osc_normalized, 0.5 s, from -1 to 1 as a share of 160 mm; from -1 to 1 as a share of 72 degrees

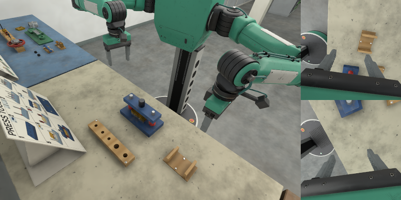R 536 -63 220, 1 1 -100, 96 -29 1, 80. L 590 420 212, 0 0 -100, 100 -10 0, 72. Camera 997 453 631, -59 -41 -70, -61 79 6

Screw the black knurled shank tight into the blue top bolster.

[-0.169, -0.493, 0.059, -0.003, 0.001, 0.000, -0.46, -0.001, -0.002, 0.001, 0.000, 0.000, 0.000, -0.31]
